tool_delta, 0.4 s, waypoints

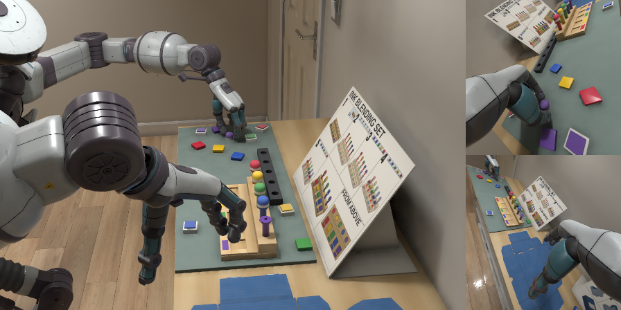R -76 472 596, 0 100 0, 74 0 68, 119, tips 21 -14 152, 30 130 154, 6 130 155. L -30 733 1506, 2 100 -1, -73 2 69, 20, tips 21 -30 153, 23 -85 155, 9 -54 93. Base. Camera 763, -1 48 88, 100 3 0

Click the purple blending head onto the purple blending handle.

R500500500t500500500i500500500 L500500501500500500493t500495500i500505500m499500500 B500500500
